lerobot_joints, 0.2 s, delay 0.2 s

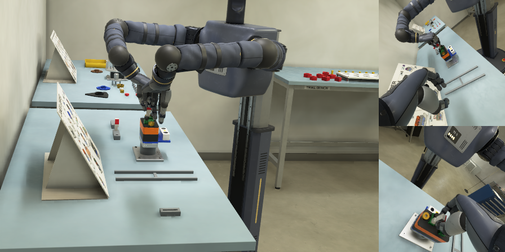R joints 95 22 -103 89 136 -80 -96, 413 -24 1029, -6 3 -100, -90 44 7, 3, tips 15 35 124, 16 60 125, 7 45 62, -10 43 56, -22 42 51. L joints 101 42 -107 56 139 -92 -98, 582 291 1088, 0 0 -100, 34 94 0, 26, tips 14 -26 124, 24 -67 125, 6 -67 125, -10 -40 66, -22 -39 60. Torso joints 751. Base. Camera 1465 1550 1490, -60 -76 -27, -79 60 8
{"right_j1.pos": 95.1, "right_j2.pos": 22.5, "right_j3.pos": -103.0, "right_j4.pos": 89.4, "right_j5.pos": 136.5, "right_j6.pos": -80.2, "right_j7.pos": -95.9, "right_grip.pos": 3, "right_thumb_x.pos": 15.4, "right_thumb_y.pos": 34.6, "right_thumb_z.pos": 124.3, "right_index_x.pos": 15.5, "right_index_y.pos": 60.5, "right_index_z.pos": 125.2, "right_middle_x.pos": 6.5, "right_middle_y.pos": 44.9, "right_middle_z.pos": 62.2, "right_ring_x.pos": -10.0, "right_ring_y.pos": 43.1, "right_ring_z.pos": 55.7, "right_little_x.pos": -21.8, "right_little_y.pos": 41.8, "right_little_z.pos": 51.1, "left_j1.pos": 101.3, "left_j2.pos": 42.0, "left_j3.pos": -107.1, "left_j4.pos": 56.1, "left_j5.pos": 138.9, "left_j6.pos": -91.9, "left_j7.pos": -98.0, "left_grip.pos": 27, "left_thumb_x.pos": 14.4, "left_thumb_y.pos": -26.2, "left_thumb_z.pos": 124.0, "left_index_x.pos": 23.7, "left_index_y.pos": -67.4, "left_index_z.pos": 125.2, "left_middle_x.pos": 6.1, "left_middle_y.pos": -67.3, "left_middle_z.pos": 125.0, "left_ring_x.pos": -10.1, "left_ring_y.pos": -40.0, "left_ring_z.pos": 65.8, "left_little_x.pos": -21.6, "left_little_y.pos": -38.7, "left_little_z.pos": 59.8, "t1.pos": 750.7, "forward.pos": 0.0, "left.pos": 0.0, "turn_left.pos": 0.0}

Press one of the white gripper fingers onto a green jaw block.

{"right_j1.pos": 94.9, "right_j2.pos": 22.4, "right_j3.pos": -103.0, "right_j4.pos": 89.3, "right_j5.pos": 136.4, "right_j6.pos": -80.1, "right_j7.pos": -96.0, "right_grip.pos": 10, "right_thumb_x.pos": 15.5, "right_thumb_y.pos": 29.9, "right_thumb_z.pos": 124.7, "right_index_x.pos": 15.4, "right_index_y.pos": 65.3, "right_index_z.pos": 125.5, "right_middle_x.pos": 6.5, "right_middle_y.pos": 45.0, "right_middle_z.pos": 62.1, "right_ring_x.pos": -10.1, "right_ring_y.pos": 43.4, "right_ring_z.pos": 55.4, "right_little_x.pos": -21.2, "right_little_y.pos": 40.9, "right_little_z.pos": 51.7, "left_j1.pos": 101.2, "left_j2.pos": 42.0, "left_j3.pos": -107.1, "left_j4.pos": 56.0, "left_j5.pos": 138.9, "left_j6.pos": -91.9, "left_j7.pos": -98.1, "left_grip.pos": 27, "left_thumb_x.pos": 14.3, "left_thumb_y.pos": -26.0, "left_thumb_z.pos": 123.9, "left_index_x.pos": 23.7, "left_index_y.pos": -67.3, "left_index_z.pos": 125.2, "left_middle_x.pos": 6.0, "left_middle_y.pos": -66.8, "left_middle_z.pos": 125.2, "left_ring_x.pos": -10.2, "left_ring_y.pos": -39.9, "left_ring_z.pos": 65.8, "left_little_x.pos": -21.4, "left_little_y.pos": -38.7, "left_little_z.pos": 59.8, "t1.pos": 750.7, "forward.pos": 0.1, "left.pos": 0.1, "turn_left.pos": 0.0}
